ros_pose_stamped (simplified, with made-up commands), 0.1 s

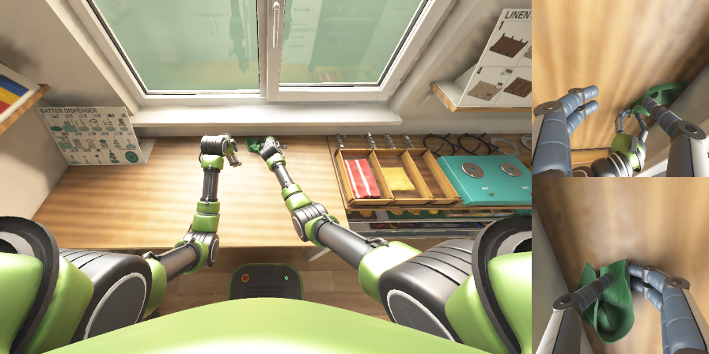R 750 -24 804, 38 -1 -93, -93 1 -38, 20, tips 0 -17 145, 12 19 146, -12 20 146. L 641 141 908, 21 -24 -95, 97 18 16, 61, tips 0 40 146, 12 -38 147, -12 -38 147. Base. Head 0 58. Camera 103 1 1585, 53 0 -85, 0 -100 0
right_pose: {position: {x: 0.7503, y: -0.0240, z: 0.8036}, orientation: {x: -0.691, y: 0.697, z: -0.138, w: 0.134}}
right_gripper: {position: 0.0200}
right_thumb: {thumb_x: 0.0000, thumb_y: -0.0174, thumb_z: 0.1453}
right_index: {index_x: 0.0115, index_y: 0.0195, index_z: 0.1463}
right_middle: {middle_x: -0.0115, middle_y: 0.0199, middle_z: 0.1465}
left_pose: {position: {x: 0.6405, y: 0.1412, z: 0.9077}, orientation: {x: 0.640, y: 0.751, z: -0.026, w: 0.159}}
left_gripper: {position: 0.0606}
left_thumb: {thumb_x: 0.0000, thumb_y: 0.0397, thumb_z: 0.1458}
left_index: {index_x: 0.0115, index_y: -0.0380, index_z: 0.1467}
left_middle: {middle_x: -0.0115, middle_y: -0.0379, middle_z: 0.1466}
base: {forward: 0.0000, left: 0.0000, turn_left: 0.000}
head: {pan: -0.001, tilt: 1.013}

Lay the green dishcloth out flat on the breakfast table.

right_gripper: {position: 0.0040}
right_thumb: {thumb_x: 0.0000, thumb_y: -0.0004, thumb_z: 0.1413}
right_index: {index_x: 0.0115, index_y: 0.0193, index_z: 0.1464}
right_middle: {middle_x: -0.0115, middle_y: 0.0200, middle_z: 0.1465}
left_pose: {position: {x: 0.6407, y: 0.1410, z: 0.9077}, orientation: {x: 0.641, y: 0.751, z: -0.026, w: 0.158}}
left_gripper: {position: 0.0609}
left_index: {index_x: 0.0115, index_y: -0.0388, index_z: 0.1467}
left_middle: {middle_x: -0.0115, middle_y: -0.0380, middle_z: 0.1467}
base: {forward: 0.0000, left: -0.0001, turn_left: 0.000}
